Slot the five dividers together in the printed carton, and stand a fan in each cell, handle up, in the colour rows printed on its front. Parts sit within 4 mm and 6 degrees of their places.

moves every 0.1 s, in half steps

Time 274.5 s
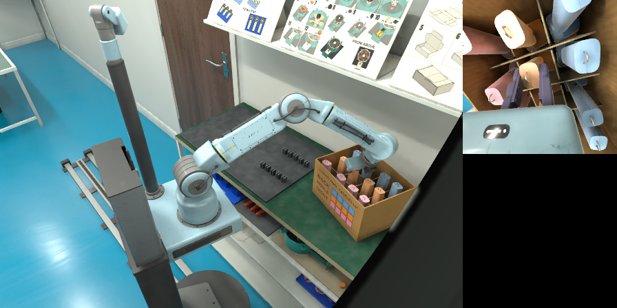C539 R603734505482589543596507526025e540656501

hold
R500502500500500500514
R500502500500500500509
hold
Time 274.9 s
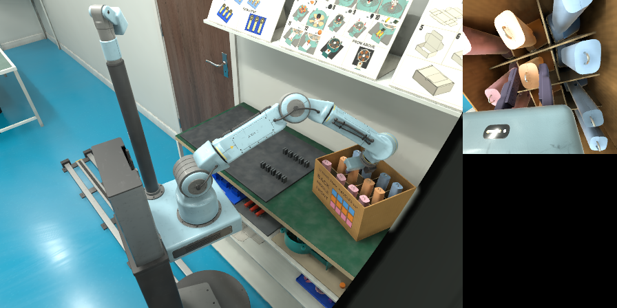C539 R603734506482589542596507526034e540656501

hold
hold
R504500502
R505500502
hold
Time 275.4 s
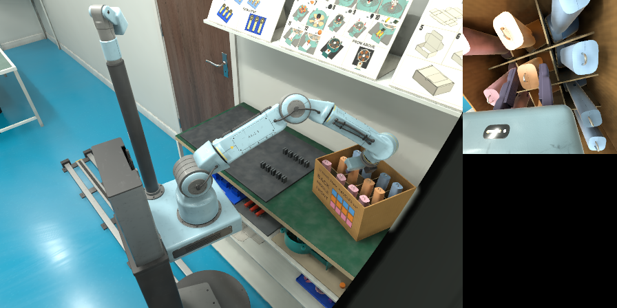C539 R604734506482589543596507526034e540657501

hold
hold
R504484495
R510462493
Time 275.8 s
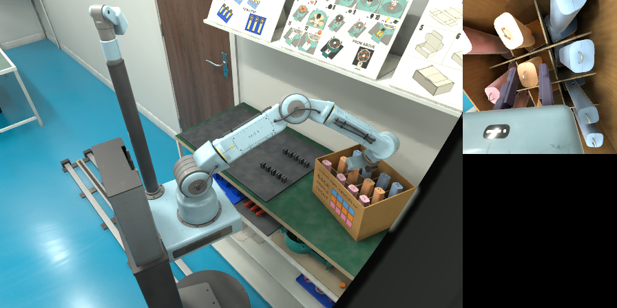C539 R605731505482589543596507526034e540656500

R510436492
R513428495
R533450504498502499500
R553484513
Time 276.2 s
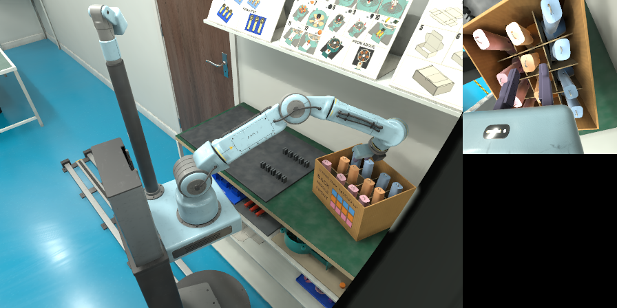C539 R610719505483589542597507525034e540654497

R562502517497502501500
R556512517496502500500
R546528514
R533530510
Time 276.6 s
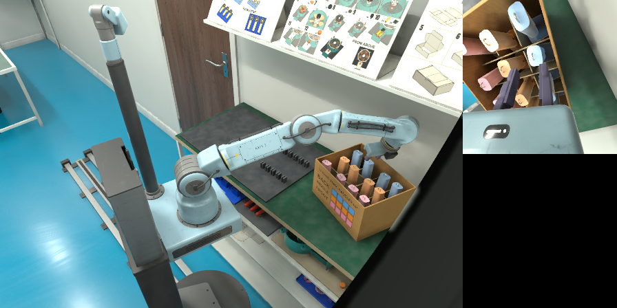C539 R622723509483590540597508524034e548671491

hold
hold
hold
hold
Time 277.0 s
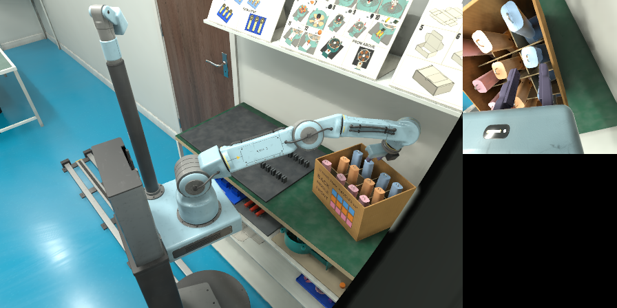C539 R622724509483590540597508524034e550676489

hold
R494518508
R490536517499500497500
R490538517
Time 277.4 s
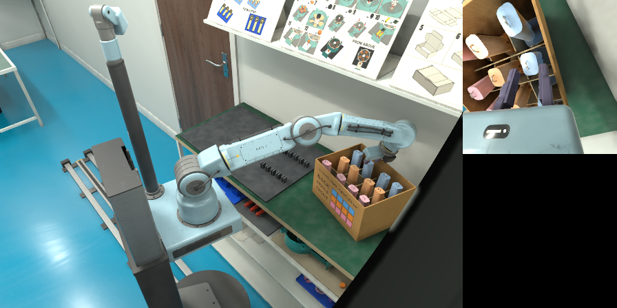C539 R621729511484590540597507524034e548674493

R492532512
R494526508
R494518508
R498508505
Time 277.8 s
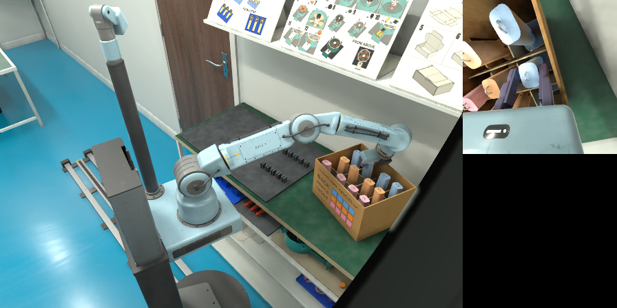C539 R620734513484590540597507524034e548673496

hold
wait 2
R500500500500500500466
hold
hold
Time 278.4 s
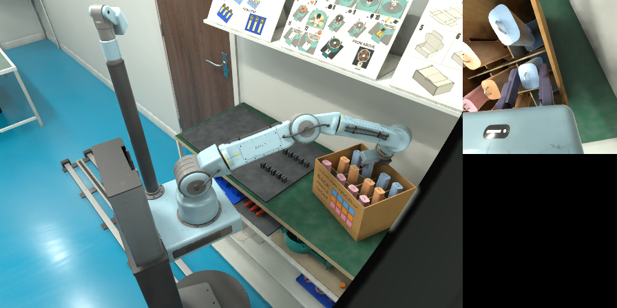C539 R620734513484590540597507524028e548674496

hold
hold
hold
hold
hold
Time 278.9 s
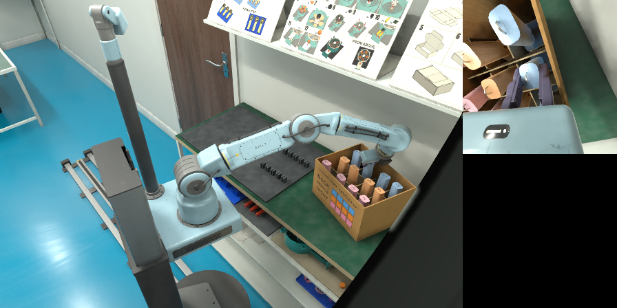C539 R620734513484590540597507524025e548674496

R501498498502500501500
R502498496504500502500
R502498495506500501500
R502498496506500501500
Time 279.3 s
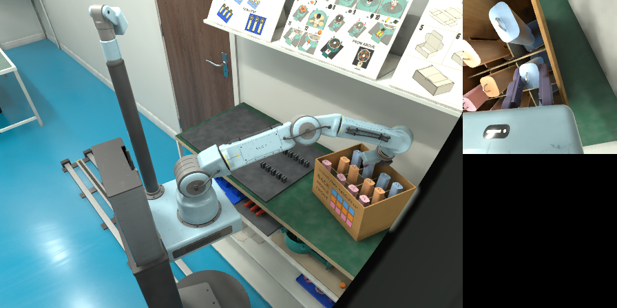C539 R620733512484589543597506524025e548674494

hold
R501502498
R500504500
R500504500
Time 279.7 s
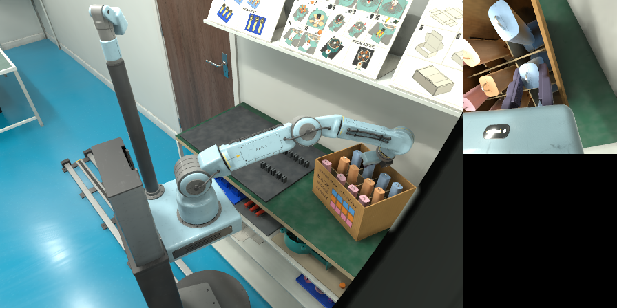C539 R620734512483589543597506524025e549675494

hold
hold
R500504500500500500515
R500504500500500500509
hold
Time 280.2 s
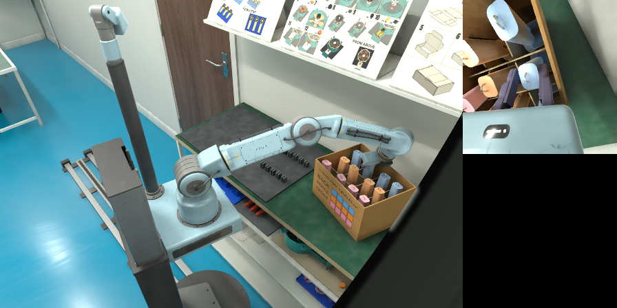C539 R620734512483589543597507524034e549675494

hold
R502498501
R504498502
R504500500
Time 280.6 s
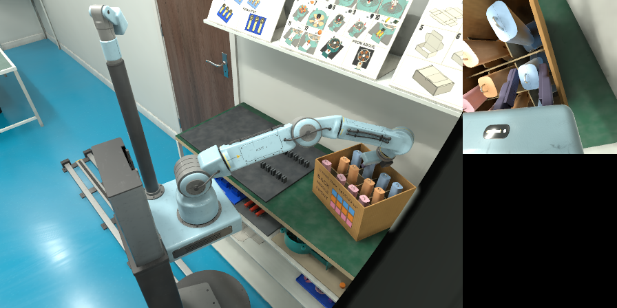C539 R621734512483589543597506524034e549675494

hold
hold
hold
R504484495
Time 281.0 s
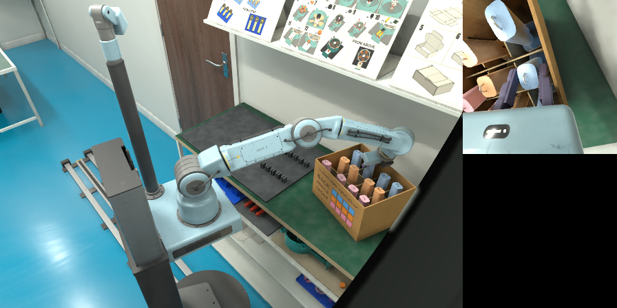C539 R621734512483589543597507524034e549676493

R509466491
R508446486
R505432480
R501438450498500499500
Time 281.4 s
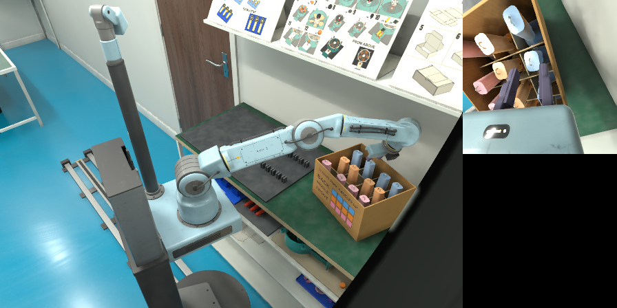C539 R622723509483589543597506524034e549675489

R496460417496500500500
R493482394496500500500
R491498388496498500500
R491514393496498500500
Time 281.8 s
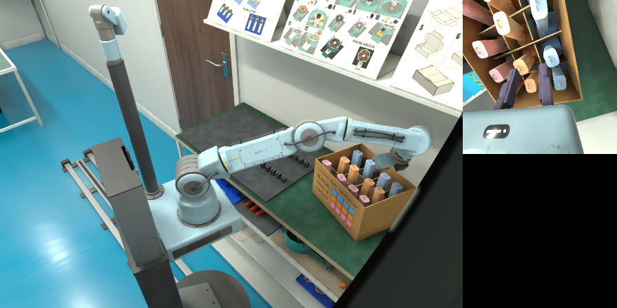C539 R621718485483590540597507524034e549669479

R493526405496500500500
R494530425496500498500e503508475
R495526447
R496514474
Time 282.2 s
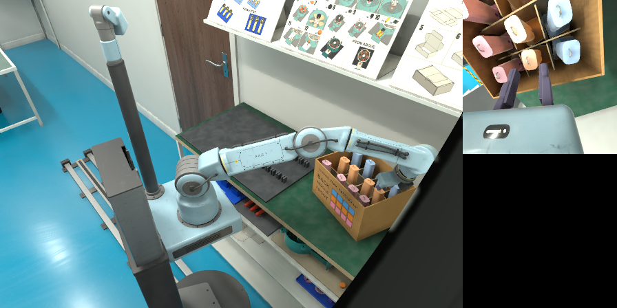C539 R620724470484591538597507524034e549670472

R498502490
R501500498497500501500
R500500500
hold
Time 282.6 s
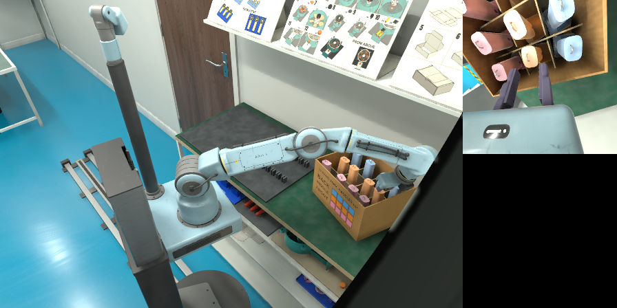C539 R620724470484591537597507524034e549671472

hold
R499518508
R497536516
R494540519
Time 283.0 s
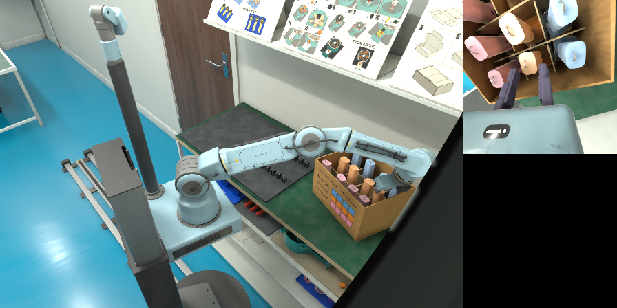C539 R619729472484591537597507524034e549671474

R491534516
R491526509
R492518507
R494510504
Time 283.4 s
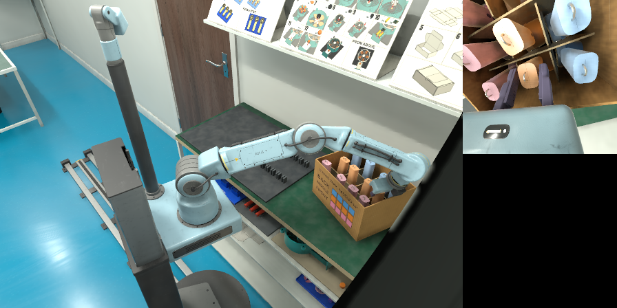C539 R617734474484591537597507524034e549670478

hold
hold
hold
R501500498500500500466
hold
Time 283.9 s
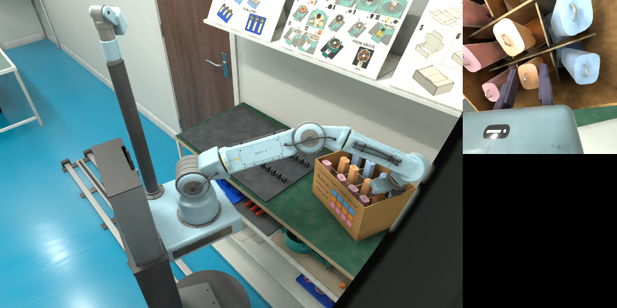C539 R617734474484591537597507524031e549670478

R500500500
hold
hold
hold
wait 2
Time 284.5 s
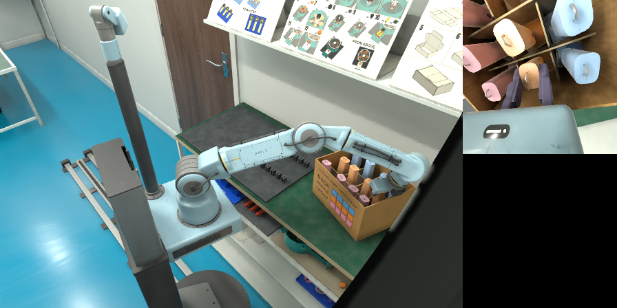C539 R617734474484591537597507524025e549670478

R501498498504500500500
R502496496506500501500
R501496494508500501500
R501498494508500501500
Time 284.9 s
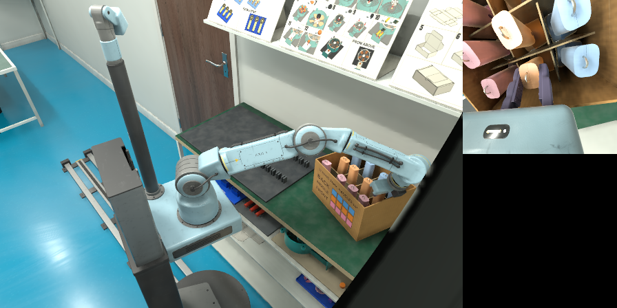C539 R617734473483590541597507525025e549671476

hold
hold
R502504501
R502506501
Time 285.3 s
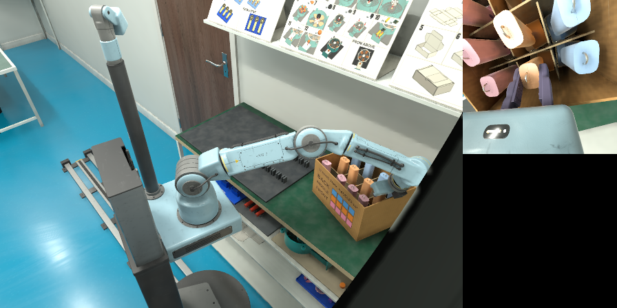C539 R617734473483589542597507525025e550672474

hold
hold
R500502500500500500515
R500502500500500500509
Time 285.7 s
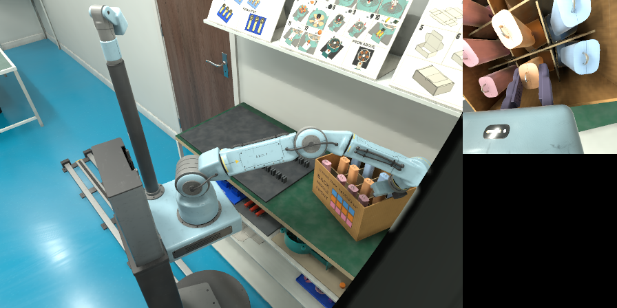C539 R618734473483589542597507525029e550672474

hold
hold
R502500501
R504500502
R504500502
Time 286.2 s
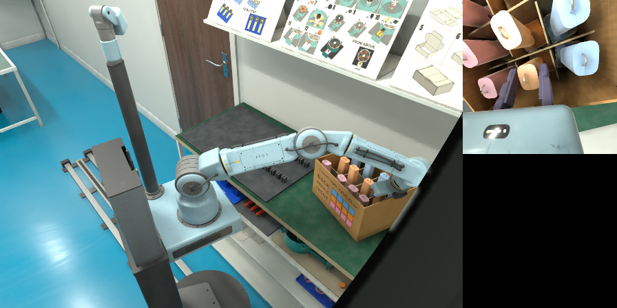C539 R618734473483589543597507525034e550673474

hold
hold
hold
R504482495500500500511
R509462491
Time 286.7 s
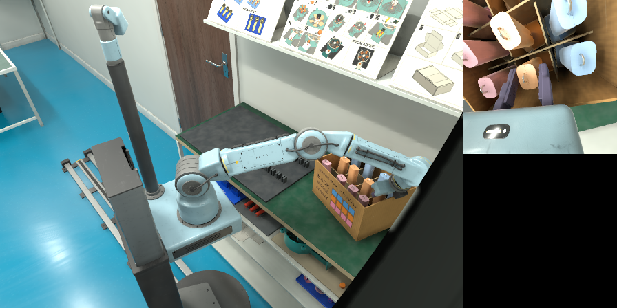C539 R619733473483589543597507525035e550673473

R508440493500504500500
R507428499500510500500
R506442516500530500500
R504466530499552502500
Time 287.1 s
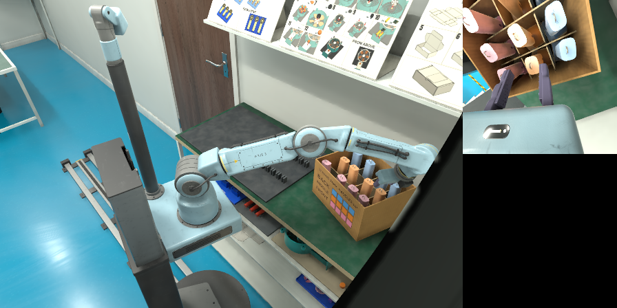C539 R620720473488589544599507514045e548667472

R497482536497562501500
R490490531497564501500e466436581
R480494526497564501500e461442586
R470498522497564501500e458448584
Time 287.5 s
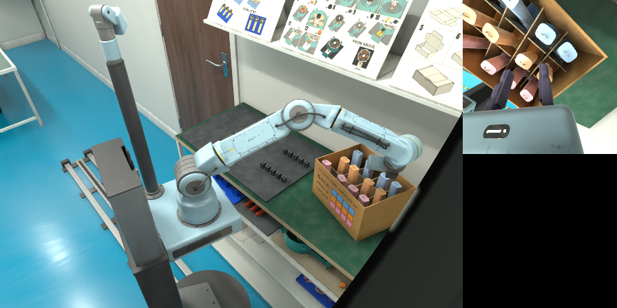C539 R618717480508590544594508466045e541653489

R458502516497564503500
R446506513498562504500
R431510511498562504500
R421514506498562505500
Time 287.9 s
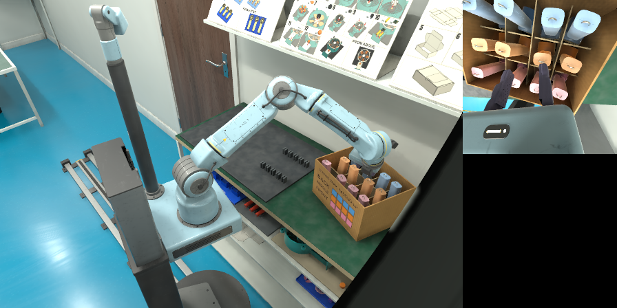C539 R606718483526590534566509426045e529643507

R413520507498558505500e441482581
R412522506499554506500e442490579
R423518505499546506500e454494563
R446512502498534504500
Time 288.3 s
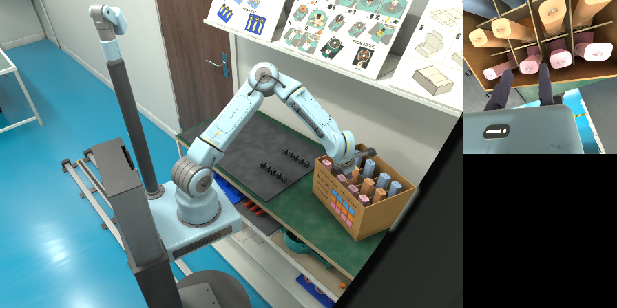C539 R588722484534592521530510405045e517639523

R474508499499516502500
R491504500499504502500
hold
hold
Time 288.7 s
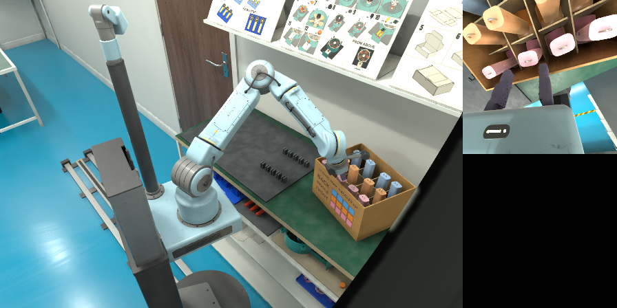C539 R584723484534592518523510403045e515639526

hold
hold
R507520503500498500500
R515538507
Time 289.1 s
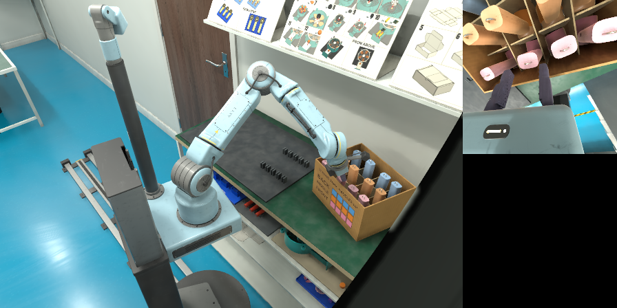C539 R585726485534592518524510403045e516641526

R516538507500498500500
R512528508
R507522508
R507520510
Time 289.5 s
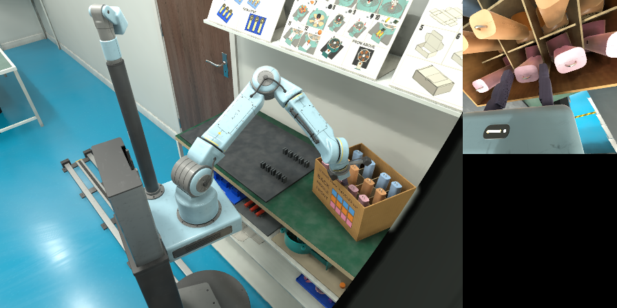C539 R588732487534592518524510404045e519646527

R504510506
hold
hold
R500500500500498500460
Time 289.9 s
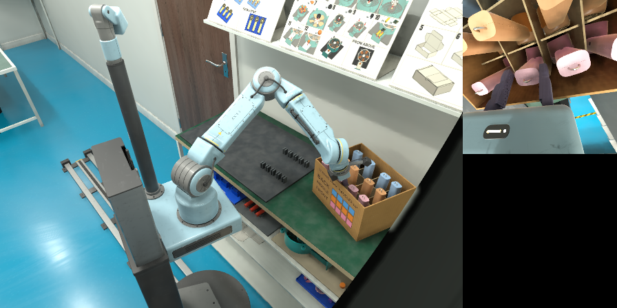C539 R588733487534592518524510404045e520647528

R500500500500500500460
R500500500500500500460
R500500500500500500464
hold
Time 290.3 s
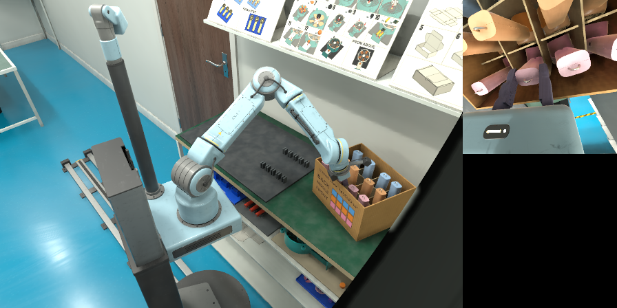C539 R588733487534592518525510404035e520647528

hold
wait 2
R498498504498500499500
R498496505495500498500
R496494509491500496500
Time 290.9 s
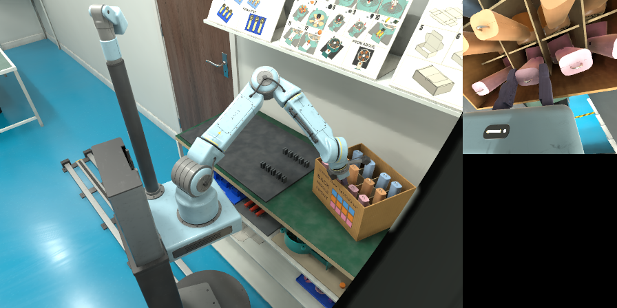C539 R588732488535592516525507403035e519647529

R496496509491500496500
R497498507495500498500
R499500502
R500504500
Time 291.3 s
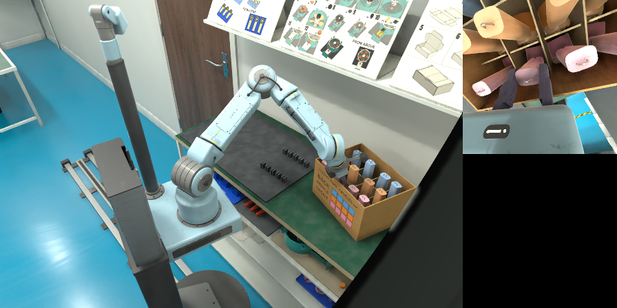C539 R587732489536592513525503403035e516647532

hold
R501502503
hold
hold
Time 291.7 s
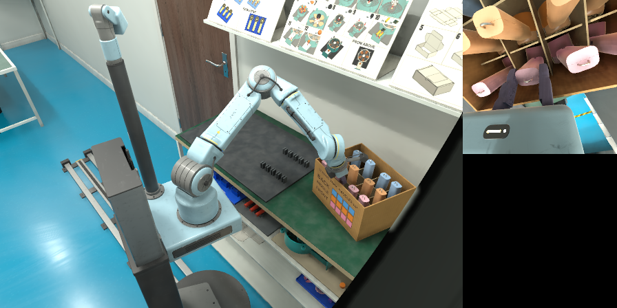C539 R587733489536592512525503403035e516648533

R500502500
R500502500500500500514
R500502500500500500509
hold
hold
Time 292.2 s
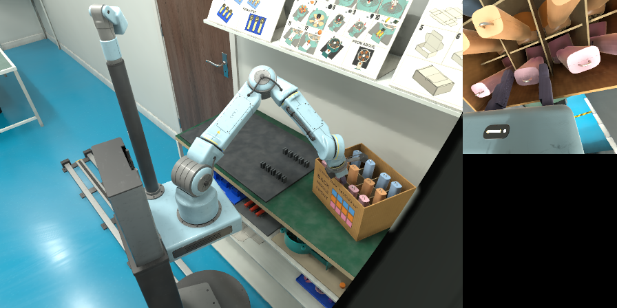C539 R587733489536592512525503403044e516648533

hold
R502500496
R503500493
hold
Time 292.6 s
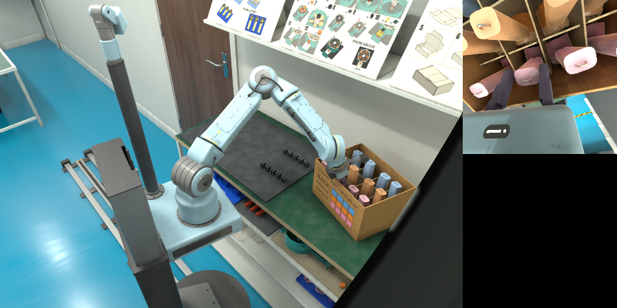C539 R588733488536592512525503403044e517648532

hold
hold
R495482496
R493462490
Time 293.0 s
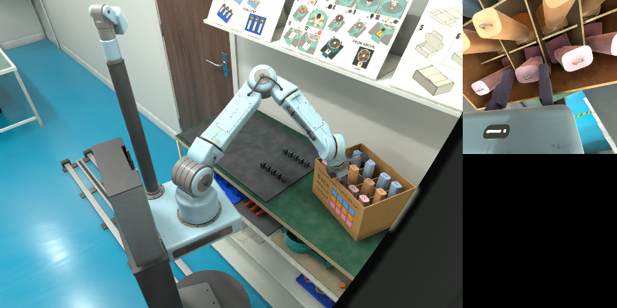C539 R588731488536592512525503403044e516647532

R496438485501496503500
R502428477501492507500e489458466
R516452446501482512500e526476437
R532488420500472515500
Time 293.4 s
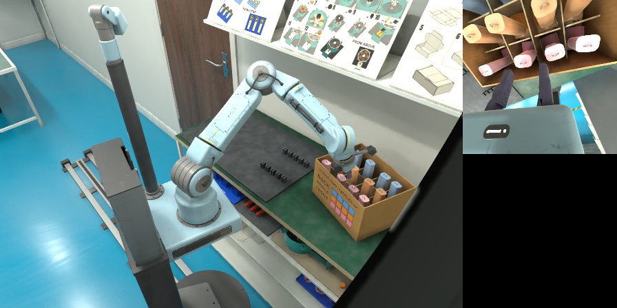C539 R589719479529594516535505406044e517639523

R532516424501474513500
R520526450500482509500
R511518476500490504500
hold
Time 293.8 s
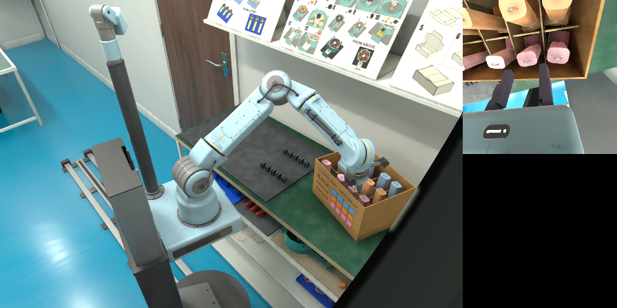C539 R594723469521596520545508411044e527642510

hold
hold
R504520506498500499500
R505540513
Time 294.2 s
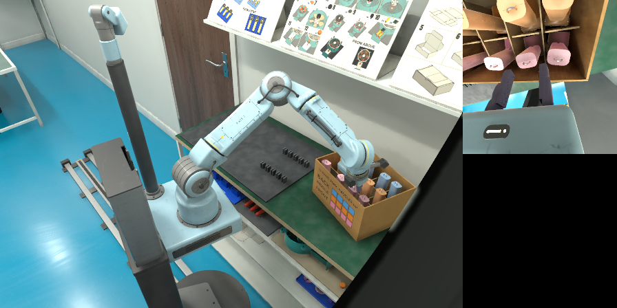C539 R594725470521596519545507411044e528643511

R507542514
R505530509
R502522505
R501520507
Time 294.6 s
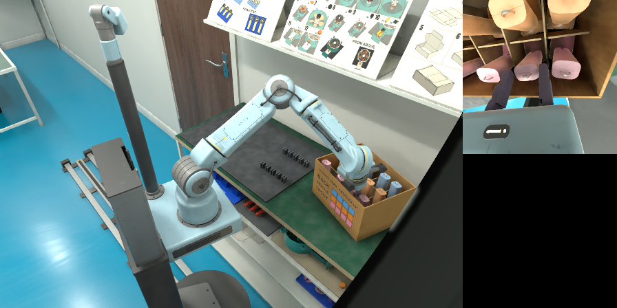C539 R595732472521596519545507411044e530647512

R502512505
hold
R500500500
hold
R500500500500500500460
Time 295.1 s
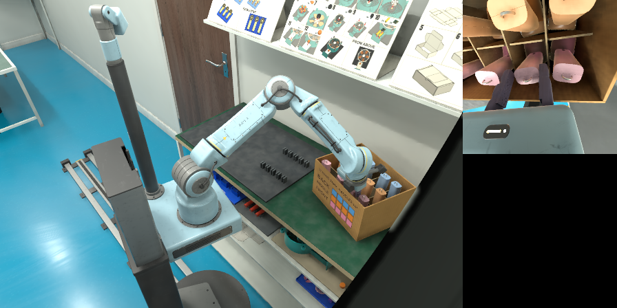C539 R595733473521596519545507411044e530648513

R500500500500500500460
R500500500500500500460
hold
hold
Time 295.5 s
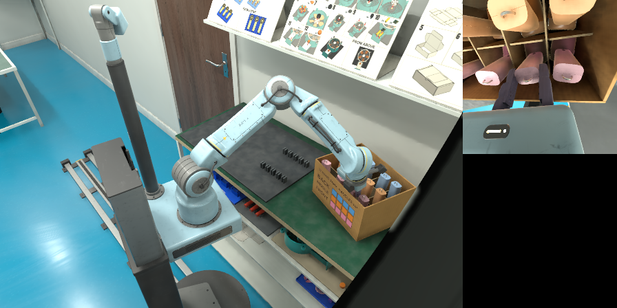C539 R595733473521596519545507411035e530648513

hold
R500498500498500499500
R499496502496500498500
R498496505495500498500
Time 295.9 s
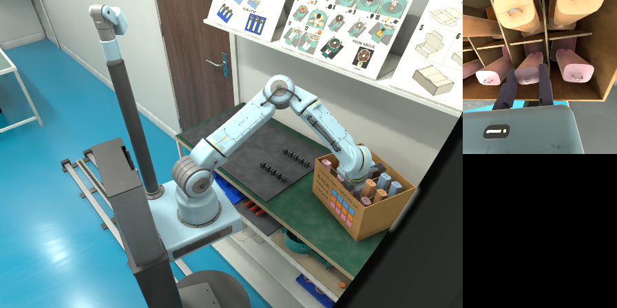C539 R595733473522596517546505411035e530648514

R499498506495500498500
hold
hold
R500502500
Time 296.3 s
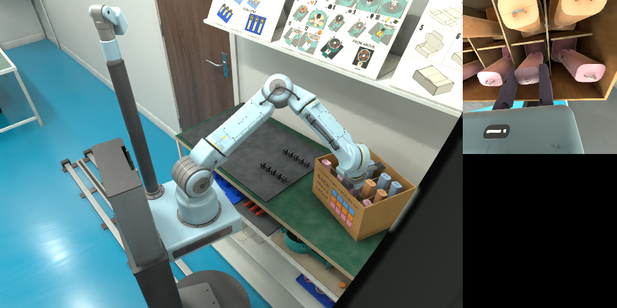C539 R595732474523596515546503411035e529648515

R499504502
hold
hold
R498500504498500499500
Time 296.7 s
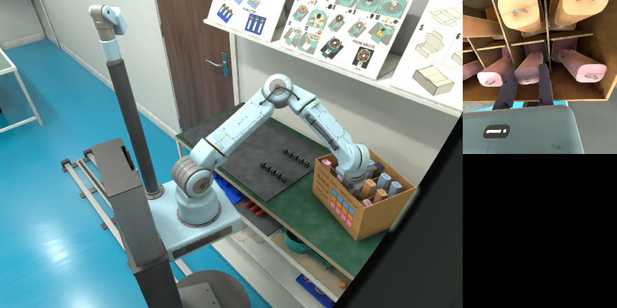C539 R595733474523596515546503411035e529648516

R497500507496500498500
R496500509495500498500
R497500507495500498500
R499500508496500500500
